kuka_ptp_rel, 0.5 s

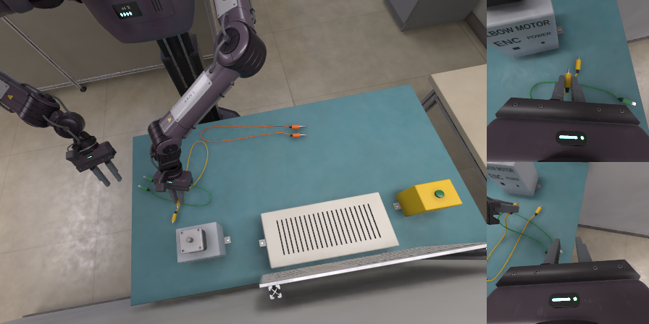R joints 92 75 -132 122 -14 -31 97, 467 -254 147, 60 16 -79, 26 -97 0, 30. L joints 81 4 -119 75 -40 -26 140, 557 -57 81, 47 -16 -87, -31 -95 0, 13. Torso joints 840. Base. Camera 790 199 873, -38 -2 -92, 16 98 -9

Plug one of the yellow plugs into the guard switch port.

R: PTP_REL {A1 -0.07, A2 -0.12, A3 -0.02, A4 -0.04, A5 0.09, A6 -0.07, A7 0.02}
L: PTP_REL {A1 0.98, A2 1.19, A3 0.75, A4 3.17, A5 -1.32, A6 -1.25, A7 1.19}
L: GRIP(0.4)
